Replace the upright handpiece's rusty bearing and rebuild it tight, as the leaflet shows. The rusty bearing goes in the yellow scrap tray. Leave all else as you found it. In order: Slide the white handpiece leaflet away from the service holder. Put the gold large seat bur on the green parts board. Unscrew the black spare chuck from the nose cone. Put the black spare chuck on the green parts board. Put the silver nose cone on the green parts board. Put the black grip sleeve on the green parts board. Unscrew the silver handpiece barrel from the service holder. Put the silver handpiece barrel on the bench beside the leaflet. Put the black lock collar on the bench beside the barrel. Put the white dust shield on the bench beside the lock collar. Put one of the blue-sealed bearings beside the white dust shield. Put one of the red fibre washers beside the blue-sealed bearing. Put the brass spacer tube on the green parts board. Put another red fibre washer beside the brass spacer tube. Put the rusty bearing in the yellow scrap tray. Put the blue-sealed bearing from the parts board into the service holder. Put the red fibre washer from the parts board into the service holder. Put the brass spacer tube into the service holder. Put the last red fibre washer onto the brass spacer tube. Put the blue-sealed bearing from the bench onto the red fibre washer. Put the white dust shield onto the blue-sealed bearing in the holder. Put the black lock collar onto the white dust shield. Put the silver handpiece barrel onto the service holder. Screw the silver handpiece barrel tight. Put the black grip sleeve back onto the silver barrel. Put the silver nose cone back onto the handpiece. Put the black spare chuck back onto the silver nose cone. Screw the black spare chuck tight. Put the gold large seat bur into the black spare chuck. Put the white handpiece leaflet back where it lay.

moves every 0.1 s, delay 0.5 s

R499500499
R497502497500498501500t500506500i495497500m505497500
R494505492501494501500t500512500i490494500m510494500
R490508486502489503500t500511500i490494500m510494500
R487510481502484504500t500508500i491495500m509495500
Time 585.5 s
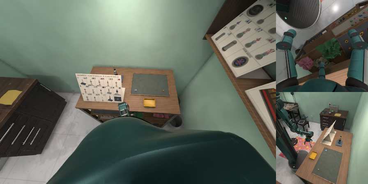C559 R473726303500600500464500593148t500416653i573542653m427542653e486642261

R486510480502482505500t500506500i491495500m509495500
R486508481503480505500t500505500i491495500m509495500
R486505485503480506500t500506500i491495500m509495500
R487502489503480506500t500507500i491495500m509495500
R487499493503481506500t500508500i490494500m510494500
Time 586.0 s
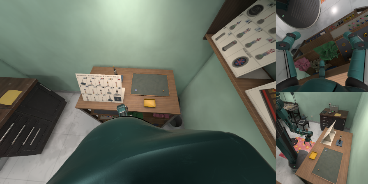C559 R470729298496600501452497588125t500429653i561535653m439535653e486643257

R487496495503481506500t500508500i490494500m510494500
R486493499503481506500t500508500i490494500m510494500
R486490501503480505500t500508500i490494500m510494500
R486487504503480505500t500508500i489494500m511494500
R485485507503481506500t500510500i489494500m511494500
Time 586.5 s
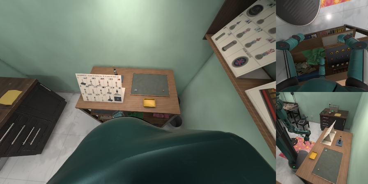C559 R463731291485599503425487565096t500439653i547527653m453527653e488644249

R484482509503481506500t500512500i495497500m505497500
R484479511504481505500t500512500i496497500m504497500
R484477513504481505500t500512500
R484475514504480505500t500513496i481489493m519489493
R483472516503480505500t500503500i499499500m501499500
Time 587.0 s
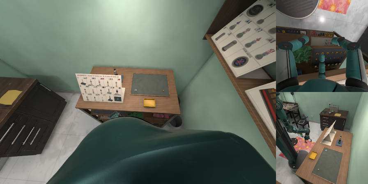C559 R456725292475597501410476535063t500453653i531518653m469518653e490644246

R483469518504481505500t500500501
R484468519504481505500
R484467519504480505500
R485465520504480505500
R485464521504481505500
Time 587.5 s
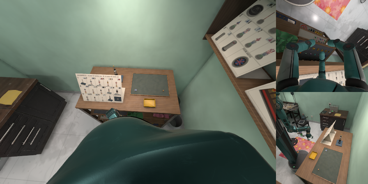C559 R448712299466594497406466500031t500471651i519511650m482511650e488644248

R486464520504481505500
R486465521504480505500
R487465521504480504500
R487465520504480504500
R487466520504481505500
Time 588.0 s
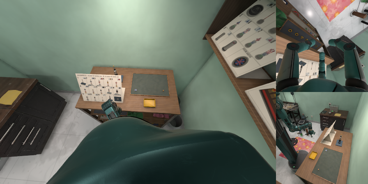C559 R440694309460591490415459466044t500469653i526515653m474515653e484643254

R488467520504481505500
R488468520505481505500
R488469519505480505500
R488470519505480505500
R488471518505481505500
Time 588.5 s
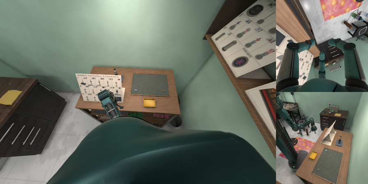C559 R434676320458589482436456437044t500469653i526515653m474515653e478640265

R487471518505481505500
R487472517505481506500
R486472517505481506500
R485472517505482507500
R485473516505483507500
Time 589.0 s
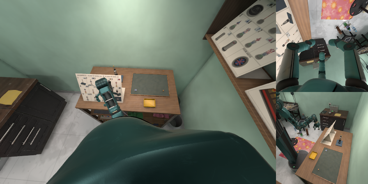C559 R428660330458587474466459416044t500469653i526515653m474515653e473634278

R485475514505483507500
R487479511505486506500
R490484508503490504500
R495491504502495502500
R497496502501498501500
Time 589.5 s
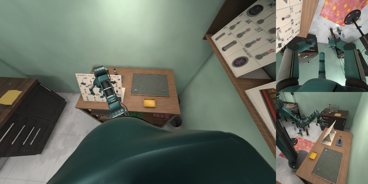C559 R422645339458585468500465406044t500469653i526515653m474515653e469626290

R499500500
hold
hold
hold
hold
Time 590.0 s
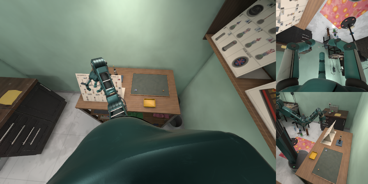C559 R418638342458584465517470406044t500469653i526515653m474515653e467621296

R497501498
hold
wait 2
B500500501
B500500509
B500500522
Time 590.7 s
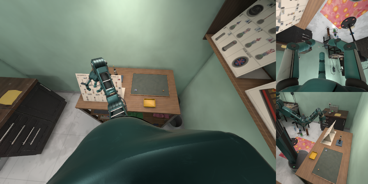C559 R417638342458584465517470406044t500469653i526515653m474515653e467621295

B500500538
B500500551
R496501498 B500500563
B500500571
R498501499500499500500 B500500576
R499500499 B500500578
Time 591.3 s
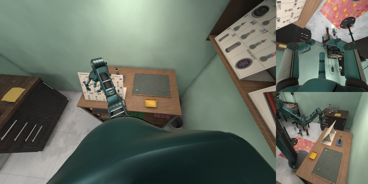C559 R417638342458584465517470406044t500469653i526515653m474515653e466621295

B500500576
B500500571
B500500563
B500500553
B500500540
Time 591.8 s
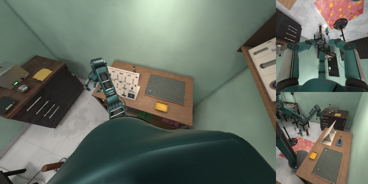C559 R417638342458584465518470406044t500469653i526515653m474515653e467621295

R500501500 B500500525
R501501501500501500500 B501500512
B508500513
B520500528
B532501547
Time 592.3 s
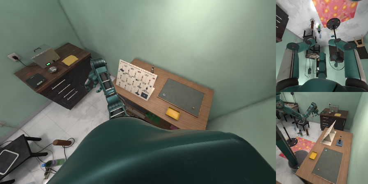C559 R417638342458584465518470406044t500469653i526515653m474515653e467621296

R495504506 B541502560
B545503565
R494502501 B544502562
B537502552
B526501537
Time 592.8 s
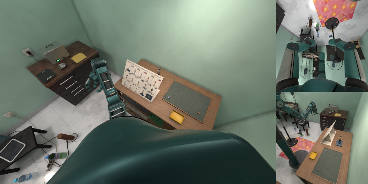C558 R417638343457584466517471406045t500469653i526515653m474515653e466622298

R502498495 B512500519
R504498497 B503500499
B501500486
B504500476
R499501501 B507500468
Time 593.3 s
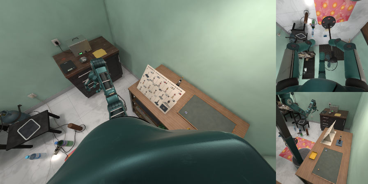C559 R417639341458584465517469406045t500469653i526515653m474515653e468621294

R498503503 B510500459
B512500451
R500501501 B513500443
B514499435
B515499429
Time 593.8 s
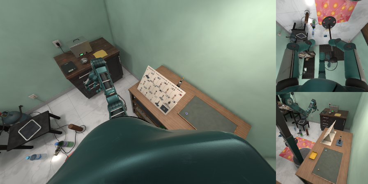C559 R417638343458584466517470406045t500469653i526515653m474515653e466621296

R500500500 B517499424
B518499421
B519499417
B519499414
R503499497 B520498412
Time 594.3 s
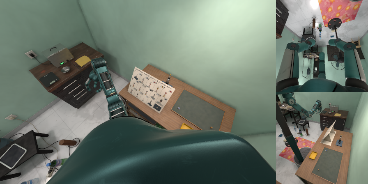C559 R418638343458584465517470406045t500469653i526515653m474515653e467621296

B520498412
B519498414
B518498418
B518498421
B517499426
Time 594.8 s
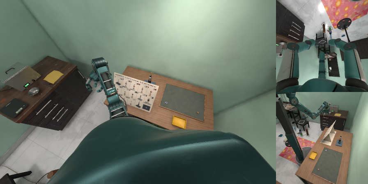C559 R420639342458584465517470406045t500469653i526515653m474515653e471621295

B516499431
B514499437
R501500498 B513499443
B511499451
B509499460
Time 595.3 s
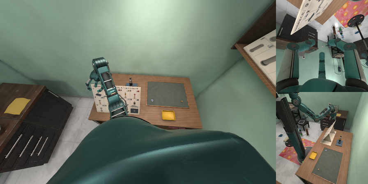C559 R420639342458584465517470406045t500469653i526515653m474515653e470622295

R499499498 B506499469
R499499497 B504499479
B503499489
R500500497
hold
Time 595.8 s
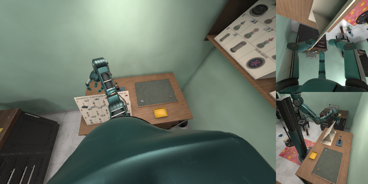C559 R419639342458584465517470406045t500469653i526515653m474515653e470622295

hold
hold
hold
hold
hold
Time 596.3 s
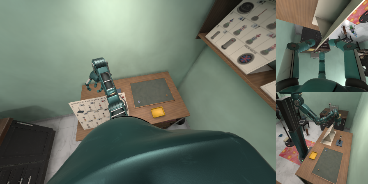C559 R419639342458584465517470406045t500469653i526515653m474515653e470622295

R501503493502500501500 B500500500
R501507487503499501500
R501514484
R501517486
R500517491499499499500
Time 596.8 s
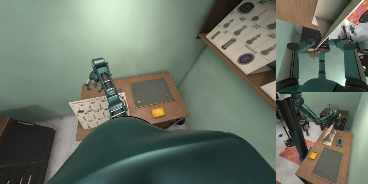C559 R419639342458584465517470406045t500469653i526515653m474515653e469622295

R499514496498499499500
R499508499
R500503499499500500500
hold
hold
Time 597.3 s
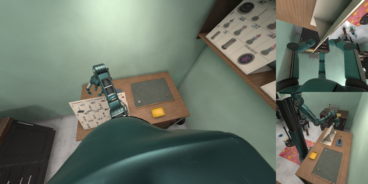C559 R419645337458584467518472406045t500469653i526515653m474515653e471627289

hold
hold
R501500499
R502499499
hold
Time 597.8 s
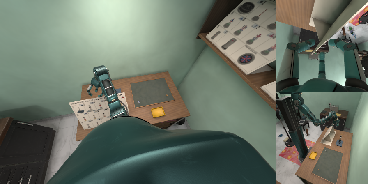C559 R419647336459584465519470406045t500469653i526515653m474515653e471627288

hold
hold
R500508494
R501516489
R502521487
R502519488
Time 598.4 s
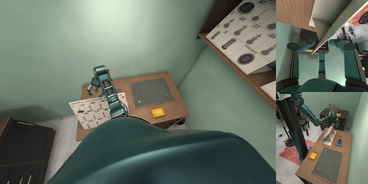C559 R419647336459584465519470406045t500469653i526515653m474515653e471627288

R502517489
R502514491
R502509494
hold
hold
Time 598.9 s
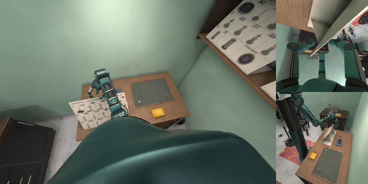C559 R420653333459584465519470406045t500469653i526515653m474515653e473631283

Rt500504500i497498500m503498500
Rt500506500i495497500m505497500
Rt500506500i495497500m505497500
Rt500506500i495497500m505497500
Rt500506500i495497500m505497500
